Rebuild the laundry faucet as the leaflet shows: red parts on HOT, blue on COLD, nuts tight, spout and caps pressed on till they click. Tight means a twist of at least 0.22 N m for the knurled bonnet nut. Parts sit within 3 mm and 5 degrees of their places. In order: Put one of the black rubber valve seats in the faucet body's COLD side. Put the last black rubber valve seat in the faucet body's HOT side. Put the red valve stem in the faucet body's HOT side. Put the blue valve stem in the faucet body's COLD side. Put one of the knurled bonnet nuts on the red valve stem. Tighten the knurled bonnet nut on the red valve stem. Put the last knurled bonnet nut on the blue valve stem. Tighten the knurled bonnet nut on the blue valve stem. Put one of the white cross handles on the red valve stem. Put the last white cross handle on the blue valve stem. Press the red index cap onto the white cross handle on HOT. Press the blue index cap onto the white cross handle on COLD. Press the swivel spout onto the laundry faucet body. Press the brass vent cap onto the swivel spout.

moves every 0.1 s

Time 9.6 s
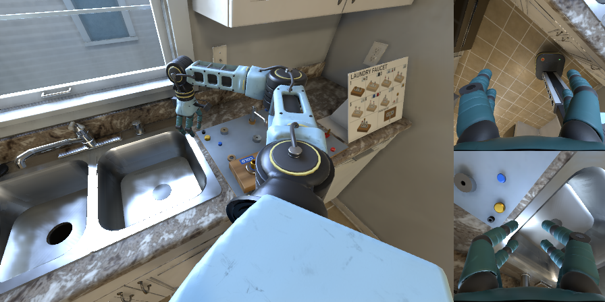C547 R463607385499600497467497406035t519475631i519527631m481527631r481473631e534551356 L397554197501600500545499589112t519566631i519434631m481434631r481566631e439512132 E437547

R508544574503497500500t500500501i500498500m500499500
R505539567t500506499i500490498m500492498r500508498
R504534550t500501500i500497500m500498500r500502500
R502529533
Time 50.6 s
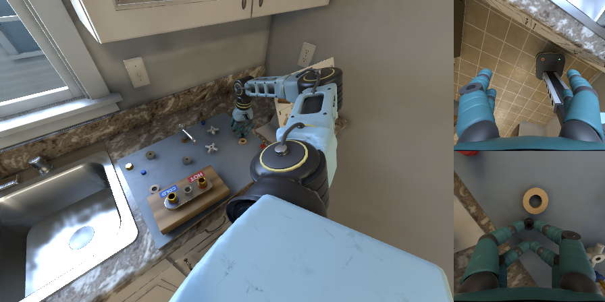C547 R514631410499600500403499475012t519486630i519514630m481506628r481494628e554548349 L397553197501600500545499589112t519566631i519434631m481434631r481566631e439512133 E437547

hold
R499488496
R495478490500498500500
R486473472500493500500
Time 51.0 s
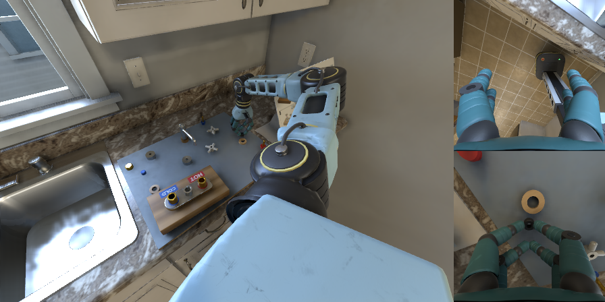C547 R514627409499600500403499474012t519486630i519514630m481506628r481494628e555547348 L397553197501600500545500589112t519566631i519434631m481434631r481566631e439512132 E437547

R476474452500487500500
R466476435500482500500
R460477424500479500500e519490486
R458477421500477500500e513495490
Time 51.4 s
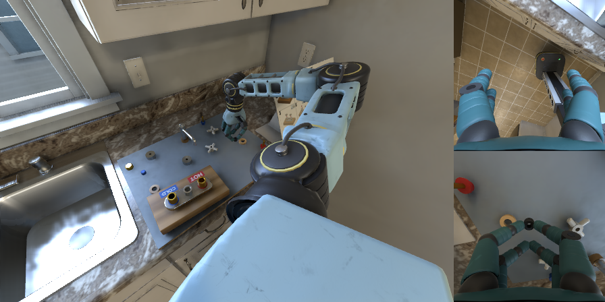C547 R503620390499600501410500457012t519486630i519514630m481506628r481494628e562543344 L397553197501600500545500589112t519566631i519434631m481434631r481566631e439512133 E437547

R457478420499477500500e508498494
R457478420499477500500e500501500
R457478420499477500500
R458478419499477500500
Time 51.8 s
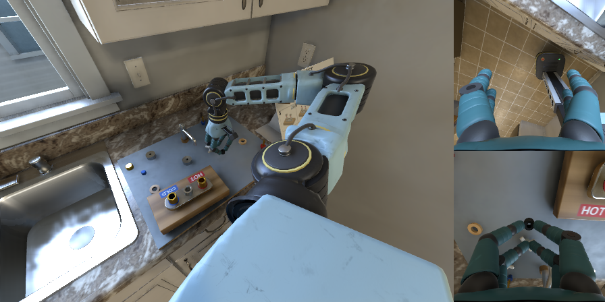C547 R491614368500600501421501438012t519486630i519514630m481506628r481494628e563543343 L397554197501600500545500589112t519566631i519434631m481434631r481566631e439512133 E437547

R460477420499477500500
R462479423499478500500
R465483430499480500500
R474495447499485500500
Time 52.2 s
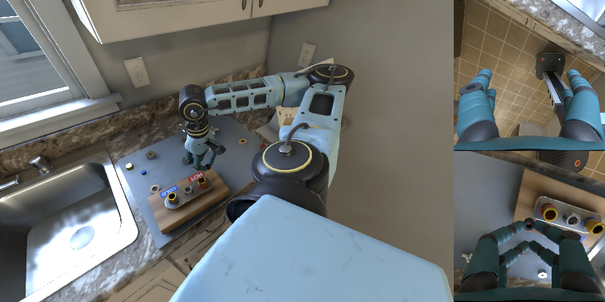C547 R477607342500600502440501420012t519486630i519514630m481506628r481494628e556545348 L397554197501600500545500589112t519566631i519434631m481434631r481566631e439512133 E437547

R484506465498490501500
R492510481
R497507490
hold
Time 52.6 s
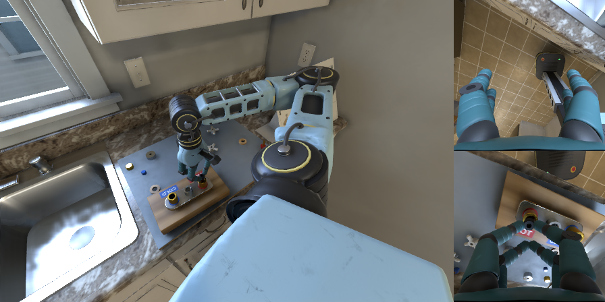C547 R474610335499600500445500417012t519486630i519514630m481506628r481494628e550547351 L397554197501600500545499589112t519566631i519434631m481434631r481566631e439512133 E437547

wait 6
R501500500
hold
hold
R501501500
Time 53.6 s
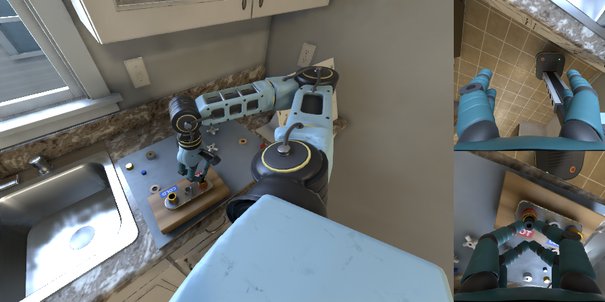C547 R474610335499600500445499416012t519486630i519514630m481506628r481494628e550547351 L397554197501600500545499589112t519566631i519434631m481434631r481566631e439512133 E437547

hold
R501502500
R501503500
R501505499
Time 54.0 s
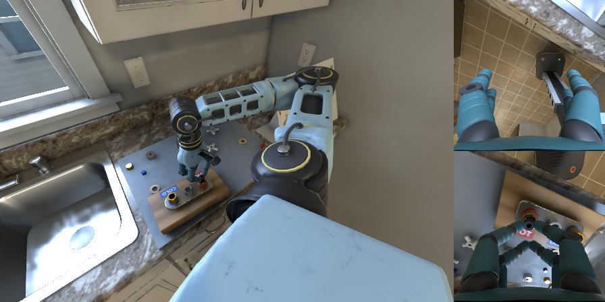C547 R474611335499600500445499416012t519486630i519514630m481506628r481494628e550548351 L397554197501600500545499589112t519566631i519434631m481434631r481566631e439512133 E437547

R501505499
R501505499
R501505499
hold
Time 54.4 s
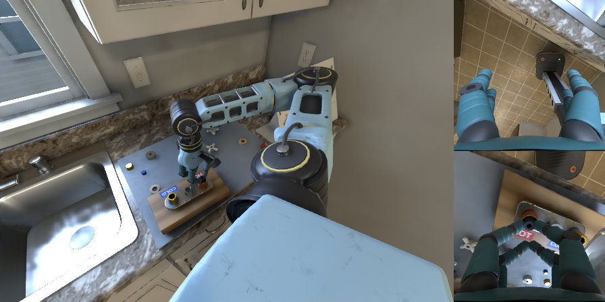C547 R474613335499600500445499416011t519486630i519514630m481506628r481494628e550548351 L397554197501600500545499589112t519566631i519434631m481434631r481566631e439512133 E437547

hold
R501502500
hold
hold
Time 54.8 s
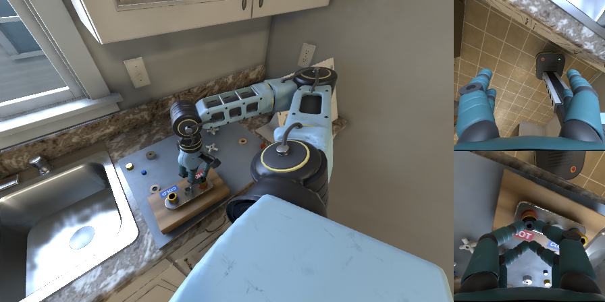C547 R474613335499600500445499416011t519486630i519514630m481506628r481494628e550548351 L397554197501600500545499589112t519566631i519434631m481434631r481566631e439512133 E437547

Rt500506498i500490496m500496498r500504498
Rt500502499i500497499m500499499r500501499
Rt500499500i500501500m500501500r500499500
R501500500501500500500t500497500i500503500m500503500r500497500
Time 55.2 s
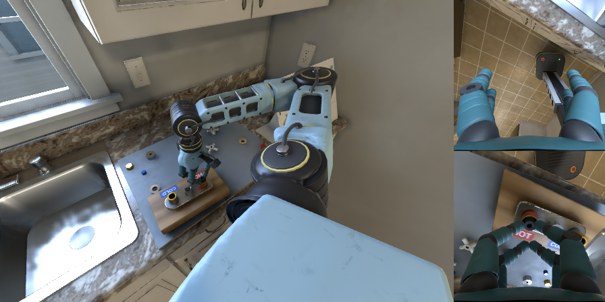C547 R474613335499600500445499416014t519485630i519515630m481507628r481492628e550548351 L397554197501600500545499589112t519566631i519434631m481434631r481566631e439512133 E437547

Rt500495500i500505500m500505500r500495500
Rt500493501i500506501m500510502r500490502
Rt500496501i500507501m500511503r500490503
Ri500503500m500509502r500492502
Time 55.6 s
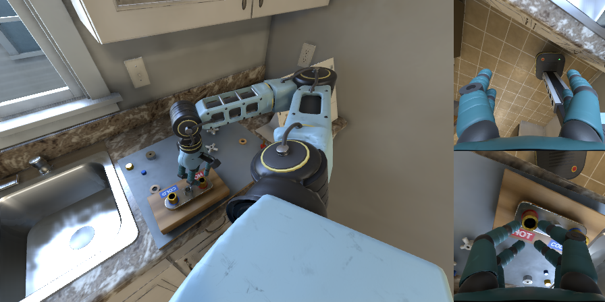C547 R474613335499600500445500416027t519479631i519521631m481517630r481483630e550548351 L397554197501600500545499589112t519566631i519434631m481434631r481566631e439512133 E437547

Ri500501500r500495501
Rm500503501r500497501
Rr500498501
hold
Rm500501500r500499500
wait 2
R504491501500499500500t500501500i500498500m500497500r500503500
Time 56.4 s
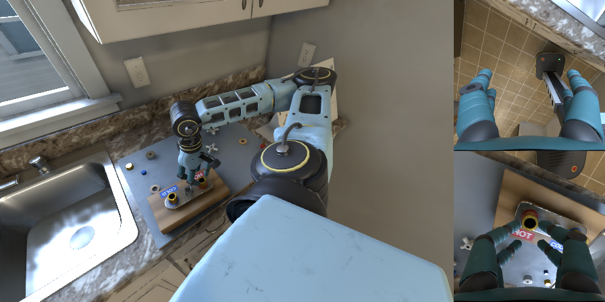C547 R474613335499600500445500416027t519479631i519522631m481521631r481479631e550548351 L397554197501600500545499589112t519566631i519434631m481434631r481566631e439512133 E437547

R508484506500498500500t500505499i500493498m500492498r500508498
R521484518500494500500t500501500i500498500m500498500r500502500
R536491530500489499500t500505499i500493498m500493498r500506498
R550499542500484499500t500501500i500499500m500499500r500501500
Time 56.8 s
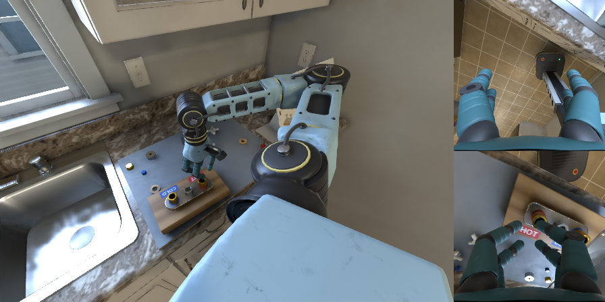C547 R479609339499600500450500414019t519482631i519517630m481517630r481483630e556545348 L397554197501600500545499589112t519566631i519434631m481434631r481566631e440512133 E437547

R559505548500480500500t500504499i500494498m500493498r500506498e549480461
R563507552500478500500t500499500i500502501m500503501r500497501
R564508553501477500500t500498501
R565508554501477499500t500498501i500504502
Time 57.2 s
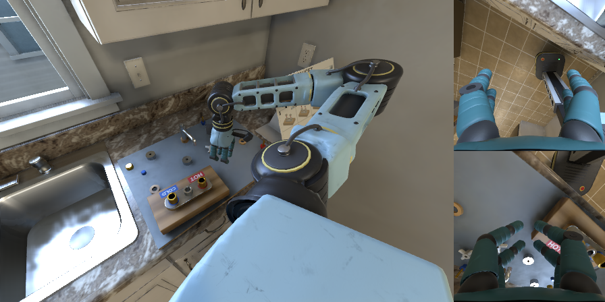C547 R497611355499600499470499405017t519483630i519516630m481516630r481484630e570539336 L397554197501600500545499589112t519566631i519434631m481434631r481566631e439512133 E437547

R565507555501478499500i500502501r500498501
R566507556501478499500e516494478
R565507555501478500500e511499485
R560507551501479500500e507503491
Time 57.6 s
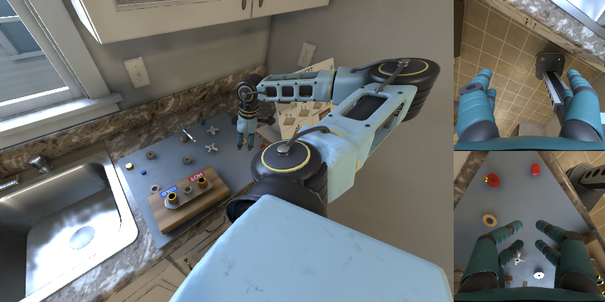C547 R515613370499600499491499400019t519482631i519518631m481518631r481482631e576536328 L397554197501600500545499589112t519566631i519434631m481434631r481566631e439512133 E437547

R552507544501481499500
R538510533501486499500
R525513522501491499500
R513511511
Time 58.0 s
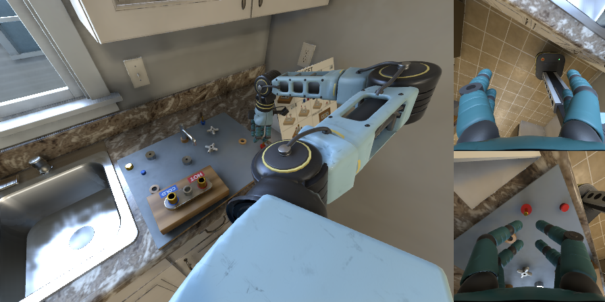C547 R531616384499600499511499401019t519482631i519518631m481518631r481482631e577537328 L397554197501600500545499589112t519566631i519434631m481434631r481566631e439512133 E437547

hold
hold
hold
R500500499
hold
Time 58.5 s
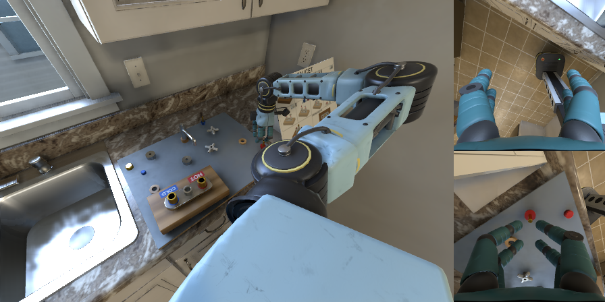C547 R532618386499600500512500401019t519482631i519518631m481518631r481482631e576537328 L397554197501600500545499589112t519566631i519434631m481434631r481566631e439512133 E437547

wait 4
R499499499
hold
hold
hold
R500507498
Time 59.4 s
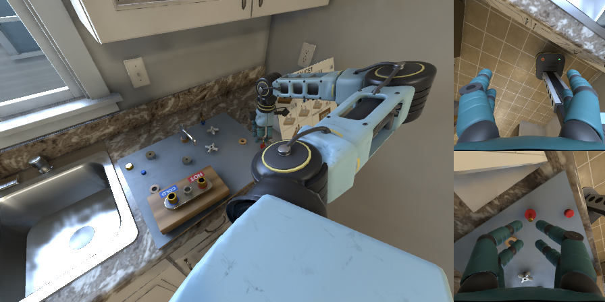C547 R532618386499600500512500401019t519482631i519518631m481518631r481482631e576537329 L397554197501600500545499589112t519566631i519434631m481434631r481566631e439512133 E437547

R499515497
R500521497
R500521498
R501515498
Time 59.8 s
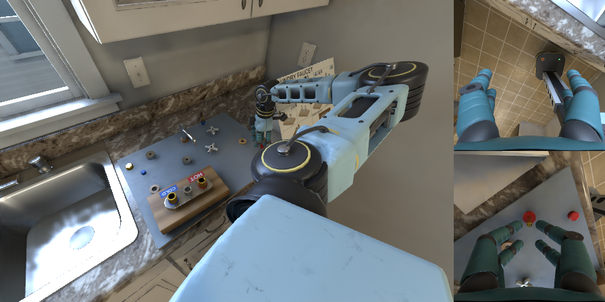C547 R532624385499600499513499401019t519482631i519518631m481518631r481482631e575537330 L397554197501600500545499589112t519566631i519434631m481434631r481566631e439512133 E437547

hold
hold
hold
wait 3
R501501500
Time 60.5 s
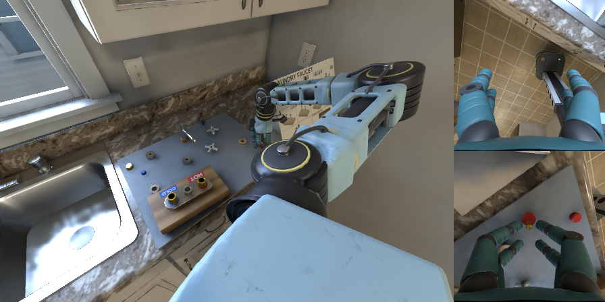C547 R532626385499600500512500401019t519482631i519518631m481518631r481482631e575538331 L397554197501600500545499589112t519566631i519434631m481434631r481566631e439512133 E437547

R501502500t500505500i500496500m500496500r500505500
hold
Rt500505500i500496500m500496500r500505500
Rt500505500i500496500m500496500r500505500
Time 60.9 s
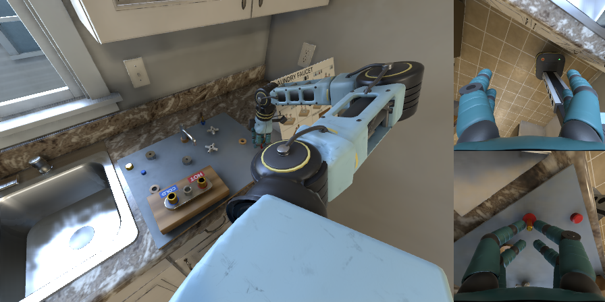C547 R532626385499600500513500401010t519487631i519514631m481514631r481487631e575538331 L397554197501600500545499589112t519566631i519434631m481434631r481566631e439512133 E437547

Rt500505500i500496500m500496500r500505500
R501499499t500505500i500496500m500496500r500505500
Rt500501500i500498500m500496500r500505500
Rt500499500i500501500m500496500r500505500
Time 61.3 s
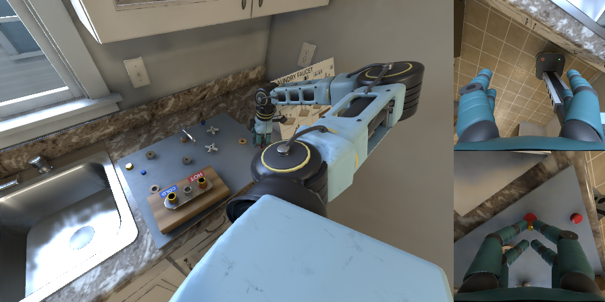C547 R532626385499600500512500401005t518490631i519512631m481509631r481493631e575538331 L397554197501600500545499589112t519566631i519434631m481434631r481566631e439512133 E437547

Rm500496500
Rm500496500
Rt500504498i500494498m500497498r500504498
Rt500508497i500489496m500492496r500510495
Rt500511496i500484493m500487493r500515492
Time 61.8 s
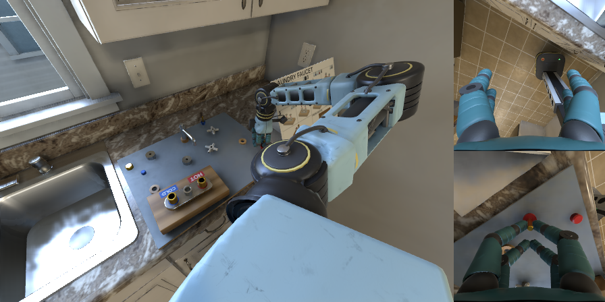C547 R532626385499600500512500401005t519491631i519512631m481507631r481494631e575538331 L397554197501600500545499589112t519566631i519434631m481434631r481566631e439512133 E437547

hold
hold
R498490497t500508496
R493481492e505498493
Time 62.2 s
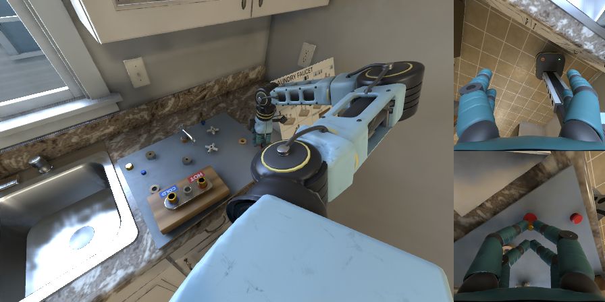C547 R532626385499600500512500401002t518492631i519511631m481507630r481496630e575538331 L397554197501600500545499589112t519566631i519434631m481434631r481566631e439512133 E437547

R479475480500499500500e506498492
R465475467
R451476455500498500500
R442476448500497500500
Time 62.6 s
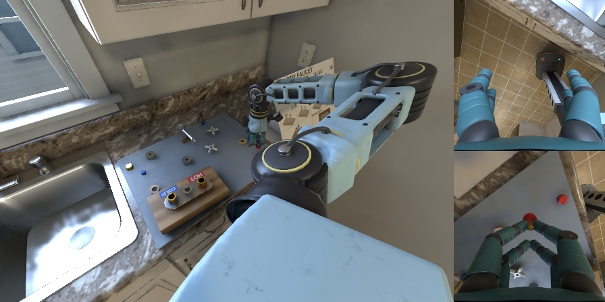C547 R523619377500600500513500401002t518492630i519511631m481507630r481496630e576537328 L397554197501600500545500589112t519566631i519434631m481434631r481566631e439512133 E437547

R437478442e493501510
R436479440499497501500e487507517
R437479438
R438478437499497501500
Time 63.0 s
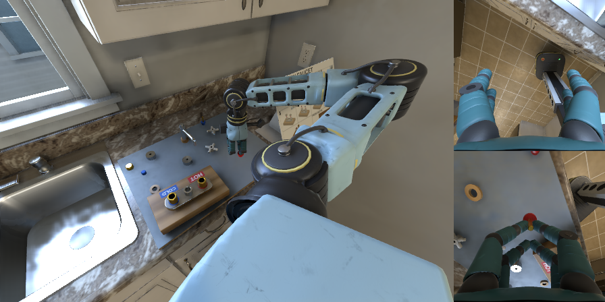C547 R503612359500600500516500401002t518492630i519511631m481507630r481496630e573537333 L397554197501600500545500589112t519566631i519434631m481434631r481566631e439512133 E437547

R438477437
R438477438499497501500
R442479442
R448483448499498500500
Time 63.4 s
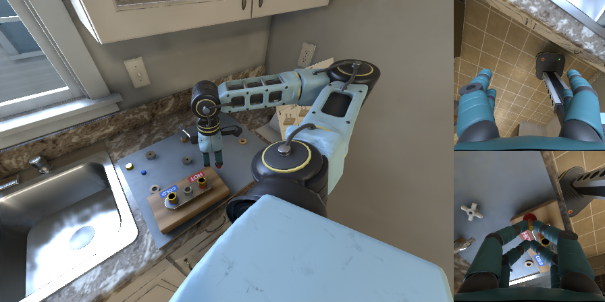C547 R486605343500600501519501402002t518492630i519511631m481507630r481496630e561542345 L397554197501600500545500589112t519566631i519434631m481434631r481566631e439512133 E437547

R461494461
R475505474
R488509486499499501500
hold
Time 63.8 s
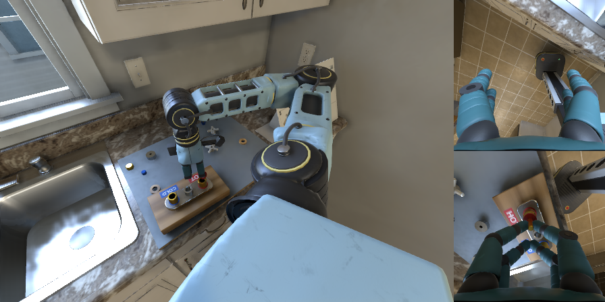C547 R474604330500600500520500402002t518492630i519511631m481507630r481496630e549548352 L397554197501600500545499589112t519566631i519434631m481434631r481566631e440512133 E437547

hold
hold
hold
hold
hold
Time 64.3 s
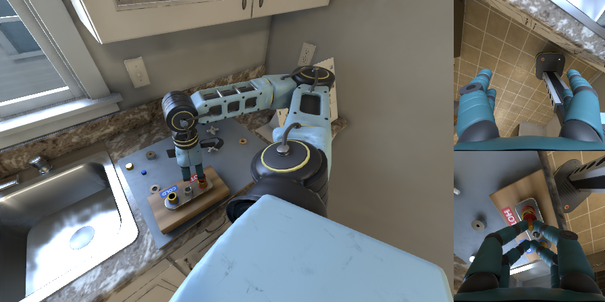C547 R474605330499600499520500402002t518492630i519511631m481507630r481496630e548548352 L397554197501600500545499589112t519566631i519434631m481434631r481566631e439512133 E437547

hold
hold
hold
R502500500
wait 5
R500500501
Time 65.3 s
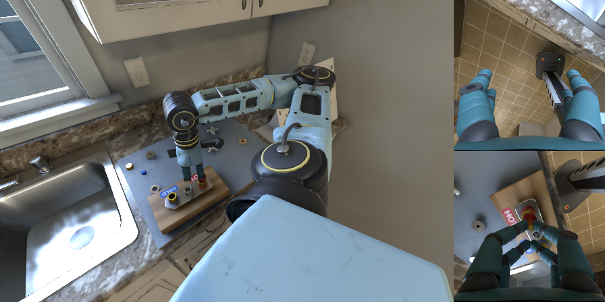C547 R474605330499600499520500402002t518492630i519511631m481507630r481496630e548548352 L397554197501600500545499589112t519566631i519434631m481434631r481566631e439512133 E437547

R499502502
R499504501
R500506500
R501506500
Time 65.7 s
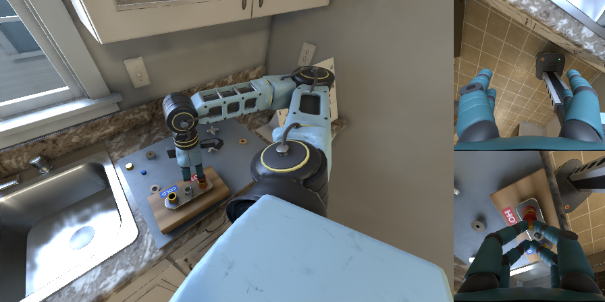C547 R473606330499600499520500402002t518492630i519511631m481507630r481496630e548548352 L397554197501600500545499589112t519566631i519434631m481434631r481566631e439512133 E437547

R501506500
R501506500
R501506499
R501506499
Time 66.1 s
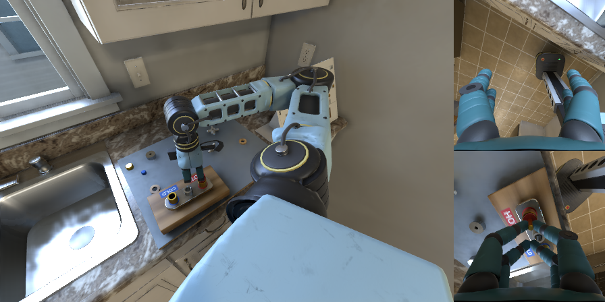C547 R474609331499600499520500402002t518493630i519511631m481507630r481496630e548548352 L397554197501600500545499589112t519566631i519434631m481434631r481566631e439512133 E437547

R501505499
hold
hold
hold
hold
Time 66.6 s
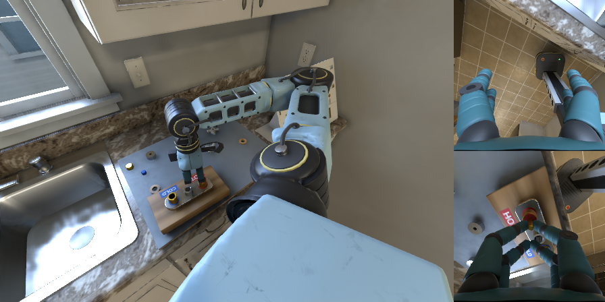C547 R473610331499600499520500402002t518492630i519511631m481507630r481496630e548548352 L397554197501600500545499589112t519566631i519434631m481434631r481566631e439512133 E437547

Rt500504498i500492497m500493497r500507497
Rt500501500i500501500m500499500r500499500
Rt500498500i500502500m500502500r500498500
Rt500496500i500504500m500504500r500496500
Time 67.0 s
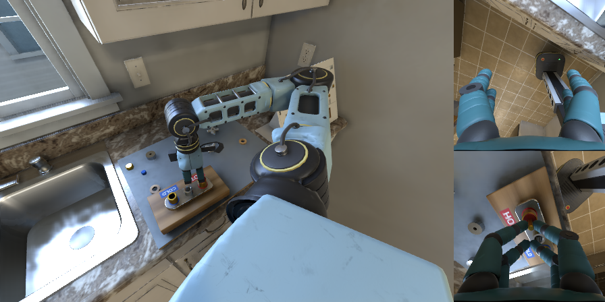C547 R474610331499600499520500402005t518491631i519513631m481508631r481493631e548548352 L397554197501600500545499589112t519566631i519434631m481434631r481566631e439512133 E437547

Rt500491500i500508500m500509500r500490500
Rt500491500r500490500
Rt500495500i500503500m500507500r500492500
hold
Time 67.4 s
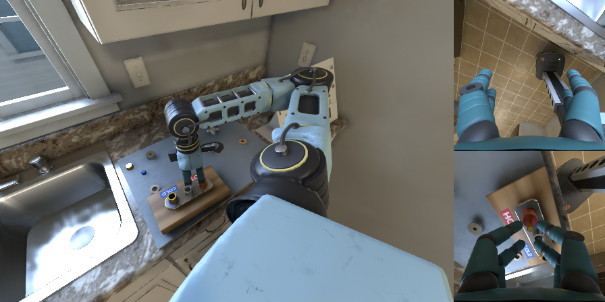C547 R474610331499600499520500402021t518482631i519519631m481516631r481484631e548548352 L397554197501600500545499589112t519566631i519434631m481434631r481566631e439512133 E437547

R501494500
R501485499i500499500r500499500
R501472502500499500500
R501461507500497500500
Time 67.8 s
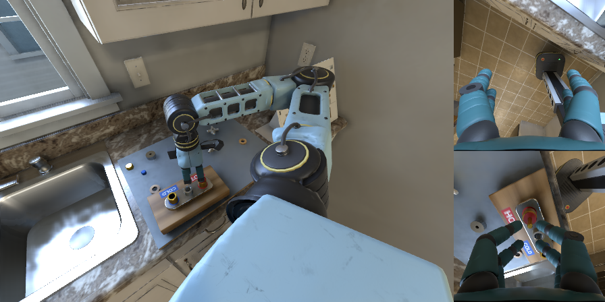C547 R474606331499600499521500402020t518482631i519518631m481518631r481482631e548548352 L397554197501600500545499589112t519566631i519434631m481434631r481566631e439512133 E437547

R500463523500491500500
R500477544500483500500
R499494563500475500500
R500505576501470500500
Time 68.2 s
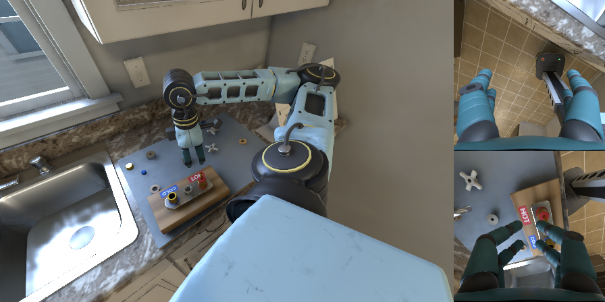C547 R473597342499600499535499406020t518482631i519518631m481518631r481482631e550546351 L397554197501600500545499589112t519566631i519434631m481434631r481566631e439512133 E437547

R501511582501467500500
R501513584501466500500
R501514584501466500500
R502514584502466500500
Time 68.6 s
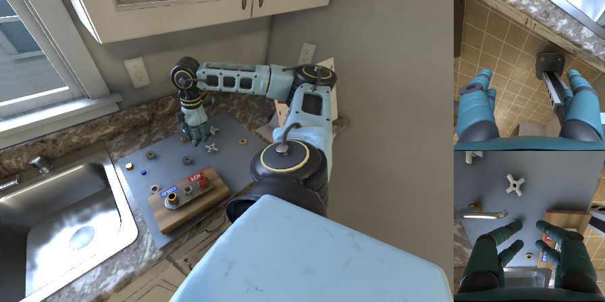C547 R473601367500600498565498424020t518482631i519518631m481518631r481482631e548547352 L397554197501600500545499589112t519566631i519434631m481434631r481566631e439512132 E437547

R502516584502466501500
R501518584502467501500
R500521584502467501500
R500522583503467500500e450514509
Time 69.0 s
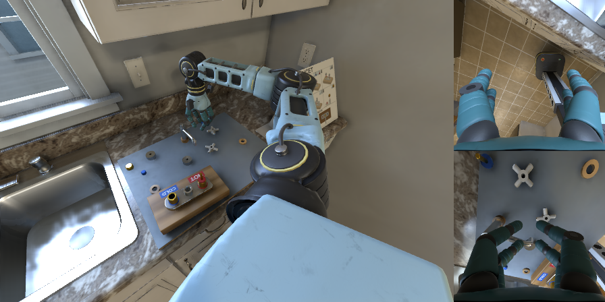C547 R473606393499600497588499452020t518482631i519518631m481518631r481482631e538552355 L397554197501600500545499589112t519566631i519434631m481434631r481566631e439512132 E437547

R500522577503469500500e441513507
R500521568503473500500
R500522550503480500500
R501524529503487499500
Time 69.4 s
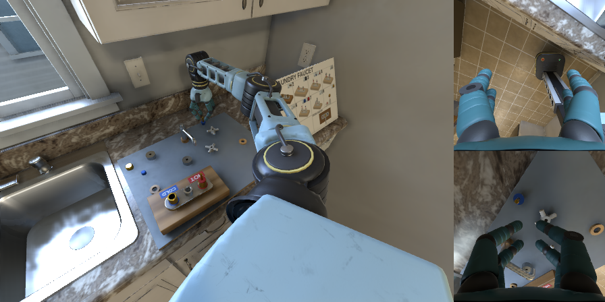C547 R473613416499600497598500481020t518482631i519518631m481518631r481482631e519556356 L397554197501600500545499589112t519566631i519434631m481434631r481566631e440512132 E437547

R502522514
hold
hold
R501502500501500500500
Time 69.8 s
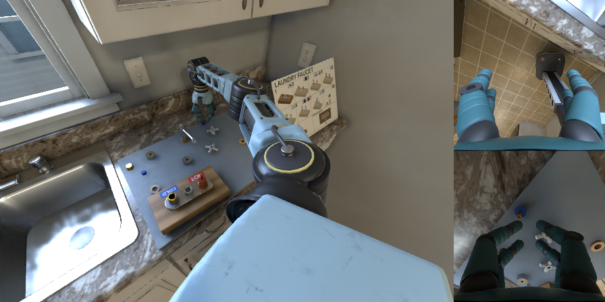C547 R473619420500600499599500486020t518482631i519518631m481518631r481482631e513557356 L397554197501600500545499589112t519566631i519434631m481434631r481566631e440512132 E437547

hold
hold
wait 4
R501499498
hold
